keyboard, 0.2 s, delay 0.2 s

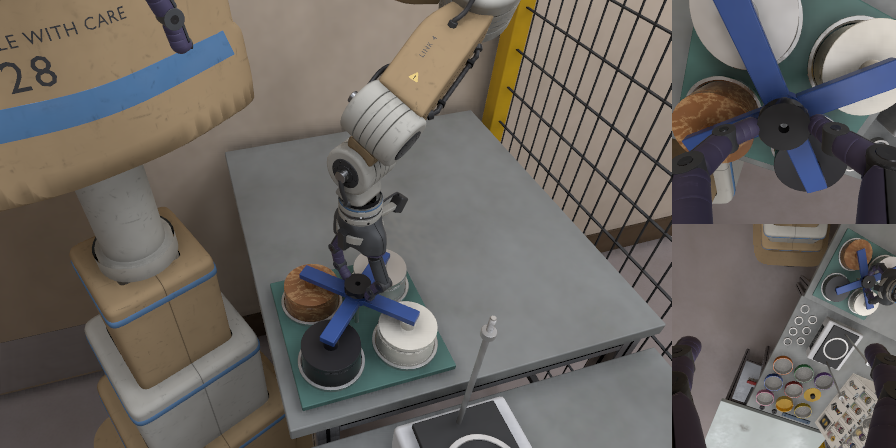R -179 168 342, 0 100 0, 78 0 63, 126, tips 0 -74 146, 0 74 147. L 29 624 524, 0 100 0, 67 0 -75, 36, tips 0 26 146, 0 -26 146. Base. Camera 740, -1 69 72, 100 1 0

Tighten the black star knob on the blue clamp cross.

L> d1 r1 e21 x15
